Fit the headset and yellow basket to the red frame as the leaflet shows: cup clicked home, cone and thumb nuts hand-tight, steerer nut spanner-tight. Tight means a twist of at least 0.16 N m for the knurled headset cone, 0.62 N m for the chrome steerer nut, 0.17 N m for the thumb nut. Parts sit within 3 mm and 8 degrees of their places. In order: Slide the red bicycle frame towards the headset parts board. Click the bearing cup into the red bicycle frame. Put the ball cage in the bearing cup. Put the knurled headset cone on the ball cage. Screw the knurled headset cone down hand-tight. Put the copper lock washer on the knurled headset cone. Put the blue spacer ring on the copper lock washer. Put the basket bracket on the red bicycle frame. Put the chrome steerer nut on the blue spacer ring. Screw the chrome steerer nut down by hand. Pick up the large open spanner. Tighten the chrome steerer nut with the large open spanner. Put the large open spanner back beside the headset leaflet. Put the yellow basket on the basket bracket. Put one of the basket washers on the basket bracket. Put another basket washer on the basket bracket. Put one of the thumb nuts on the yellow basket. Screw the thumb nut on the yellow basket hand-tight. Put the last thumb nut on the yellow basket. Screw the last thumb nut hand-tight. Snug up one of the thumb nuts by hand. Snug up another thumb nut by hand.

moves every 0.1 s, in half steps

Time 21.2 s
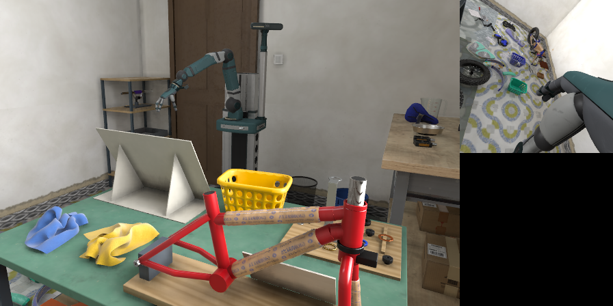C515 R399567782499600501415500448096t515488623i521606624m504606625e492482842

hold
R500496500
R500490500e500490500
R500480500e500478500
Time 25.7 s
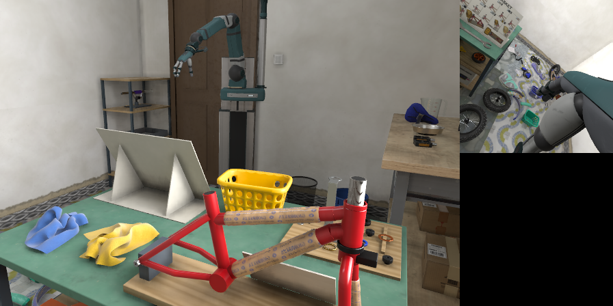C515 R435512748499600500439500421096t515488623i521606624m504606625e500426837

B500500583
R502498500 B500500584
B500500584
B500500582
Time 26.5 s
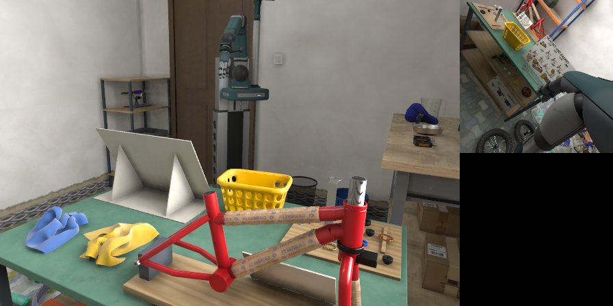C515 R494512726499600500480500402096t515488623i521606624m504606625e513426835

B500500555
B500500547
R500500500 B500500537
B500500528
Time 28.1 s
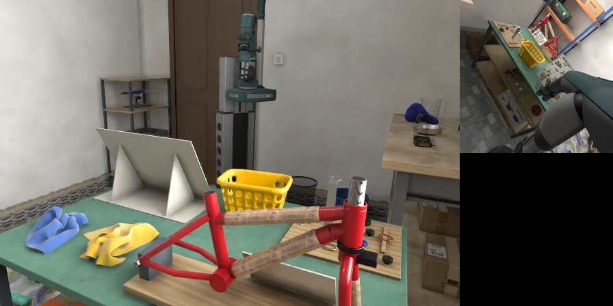C515 R518512705499600500489500401096t515488623i521606624m504606625e527426817

B548499484
B551499483
B555499482
B559499481
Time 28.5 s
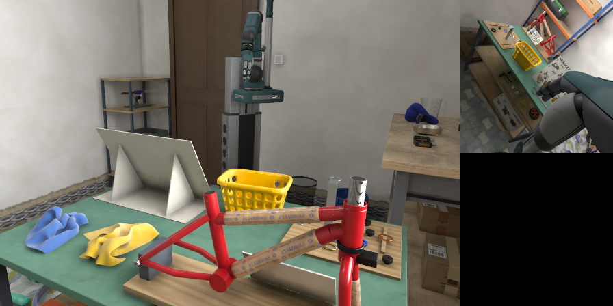C515 R521512686499600500484500401096t515488623i521606624m504606625e536426798

B562499479
B565499477
B567498477
B569498476
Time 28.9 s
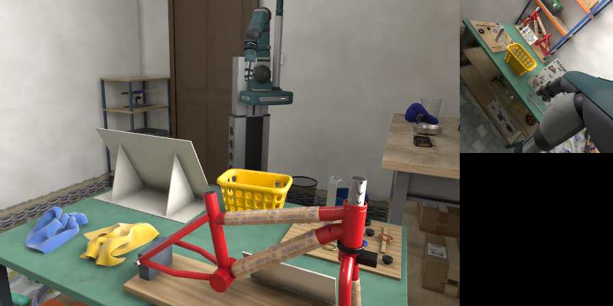C515 R523512662499600500477500403096t515488623i521606624m504606625e545426773

B572498476
B574498476
B576498475
B576498475
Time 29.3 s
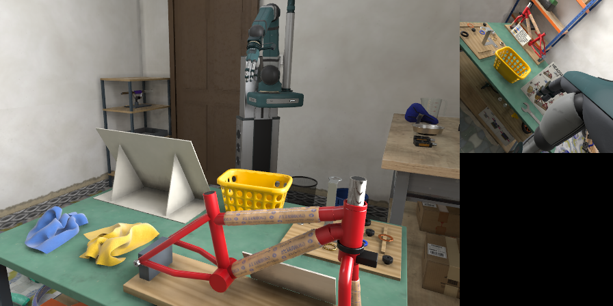C515 R523512634499600500470500405096t515488623i521606624m504606625e553426744

R498500500 B577498474
B578498473
B578498474
B578498474
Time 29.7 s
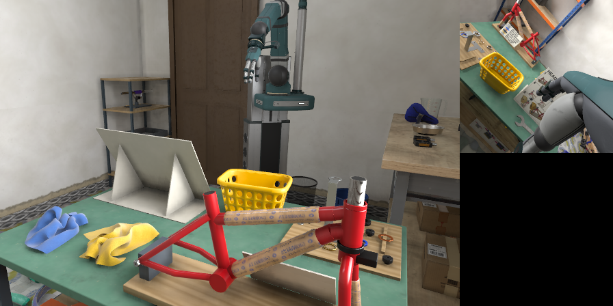C515 R521512605499600500463500407096t515488623i521606624m504606625e560426713

B577498474
B577498474
B576498474
B575498475
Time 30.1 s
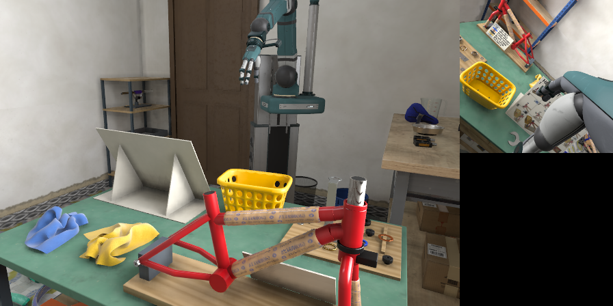C515 R517512577499600500456500410096t515488623i521606624m504606625e564426682

B573498475
B571498476
B569498477
B567498478
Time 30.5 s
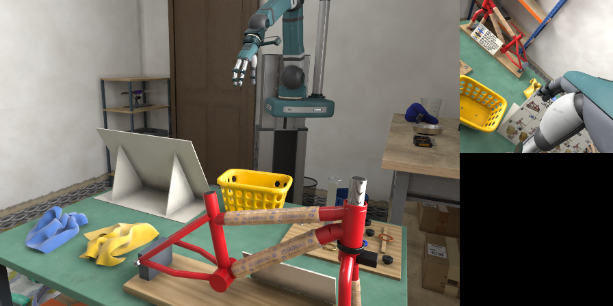C515 R511512552499600500449500414096t515488623i521606624m504606625e566426652

B563499479
B560499481
B557499481
B555499480
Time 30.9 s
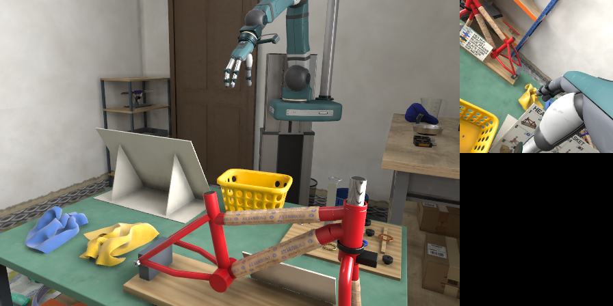C515 R506512533499600500445500417096t515488623i521606624m504606625e565426627

R502500498 B551499482
B546499484
B542499486
B538499488
